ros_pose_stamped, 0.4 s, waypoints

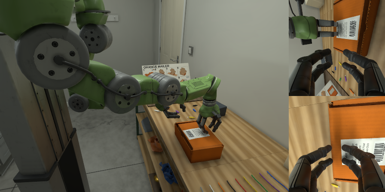R 605 149 958, 13 1 -99, -98 -11 -13, 22, tips 19 -19 147, 18 20 147, -18 20 147, -18 -18 147. L 458 204 1035, 79 8 -61, -61 -7 -79, 27, tips 18 22 146, 18 -21 146, -18 -22 146, -18 22 146. Base. Camera 244 -518 1464, 4 91 -42, 100 -5 -2
right_pose: {position: {x: 0.6047, y: 0.1495, z: 0.9580}, orientation: {x: -0.744, y: 0.665, z: -0.046, w: 0.049}}
right_gripper: {position: 0.0223}
right_thumb: {thumb_x: 0.0186, thumb_y: -0.0187, thumb_z: 0.1468}
right_index: {index_x: 0.0184, index_y: 0.0196, index_z: 0.1471}
right_middle: {middle_x: -0.0184, middle_y: 0.0198, middle_z: 0.1469}
right_ring: {ring_x: -0.0184, ring_y: -0.0183, ring_z: 0.1467}
left_pose: {position: {x: 0.4582, y: 0.2041, z: 1.0354}, orientation: {x: -0.668, y: 0.599, z: -0.296, w: 0.328}}
left_gripper: {position: 0.0271}
left_thumb: {thumb_x: 0.0183, thumb_y: 0.0217, thumb_z: 0.1464}
left_index: {index_x: 0.0184, index_y: -0.0215, index_z: 0.1464}
left_middle: {middle_x: -0.0184, middle_y: -0.0219, middle_z: 0.1464}
left_ring: {ring_x: -0.0184, ring_y: 0.0217, ring_z: 0.1465}
base: {forward: 0.0000, left: 0.0000, turn_left: 0.000}

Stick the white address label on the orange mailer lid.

right_pose: {position: {x: 0.5818, y: 0.1473, z: 0.9640}, orientation: {x: -0.742, y: 0.667, z: -0.049, w: 0.050}}
right_gripper: {position: 0.0212}
right_thumb: {thumb_x: 0.0186, thumb_y: -0.0186, thumb_z: 0.1470}
right_index: {index_x: 0.0184, index_y: 0.0187, index_z: 0.1469}
right_middle: {middle_x: -0.0184, middle_y: 0.0193, middle_z: 0.1467}
right_ring: {ring_x: -0.0184, ring_y: -0.0185, ring_z: 0.1468}
left_pose: {position: {x: 0.4935, y: 0.2617, z: 1.0433}, orientation: {x: -0.686, y: 0.615, z: -0.261, w: 0.287}}
left_gripper: {position: 0.0268}
left_thumb: {thumb_x: 0.0183, thumb_y: 0.0213, thumb_z: 0.1465}
left_index: {index_x: 0.0184, index_y: -0.0209, index_z: 0.1464}
left_middle: {middle_x: -0.0184, middle_y: -0.0211, middle_z: 0.1463}
left_ring: {ring_x: -0.0184, ring_y: 0.0212, ring_z: 0.1465}
base: {forward: -0.0001, left: 0.0006, turn_left: 0.000}
